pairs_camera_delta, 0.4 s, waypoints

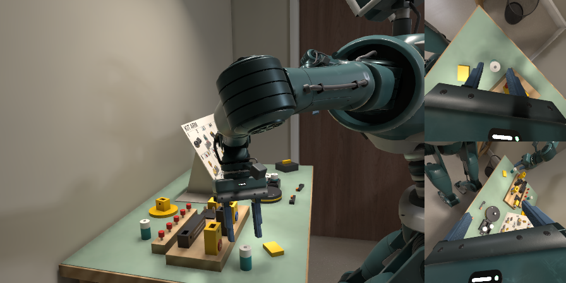R 318 -135 1108, -24 82 -52, -74 -50 -44, 110. L 69 197 696, 11 99 -7, -97 9 -20, 50. Base. Camera 1164, -5 -98 -18

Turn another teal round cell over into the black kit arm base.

R: position x=+0 y=+0 z=+0 | L: position x=+2 y=+33 z=+4 rotation rx=+0.2 ry=+0.3 rz=+0.2
